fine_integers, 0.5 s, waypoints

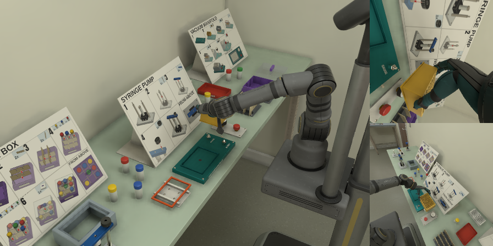R 431 106 149, 2 -75 -66, 100 2 1, 76, tips 13 -9 103, 18 81 105, 4 80 106. Base. Camera -124 1266 974, 42 -72 -56, -87 -50 -1
43078,10604,14862,16905,17279,-7644,7650,1268,-867,10313,1839,8051,10502,371,8034,10563,0,0,0

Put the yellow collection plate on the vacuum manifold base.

44862,17794,14825,15098,21205,-4975,6174,1122,416,10517,1797,6693,10599,332,7302,10540,-2,-11,0
